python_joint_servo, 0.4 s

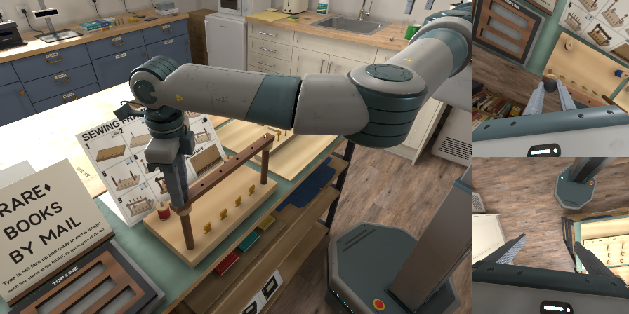R joints 111 56 -78 124 -63 107 -107, 437 -278 430, 0 0 -100, 0 100 0, 128. L joints 89 111 -87 71 90 -91 -168, 185 892 231, 0 0 -100, 79 -62 0, 32. Torso joints 823. Base. Camera -259 1015 679, 67 -41 -62, -53 -85 -2
right.servo_j([1.935, 0.976, -1.365, 2.167, -1.100, 1.861, -1.859])
right.gripper.move(0.128)
left.servo_j([1.546, 1.940, -1.526, 1.246, 1.574, -1.596, -2.932])
left.gripper.move(0.032)
torso.move(0.823)
base.move(0.000, 0.000, 0.000)

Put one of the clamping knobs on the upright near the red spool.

left.servo_j([1.547, 1.940, -1.527, 1.248, 1.574, -1.597, -2.929])
left.gripper.move(0.047)
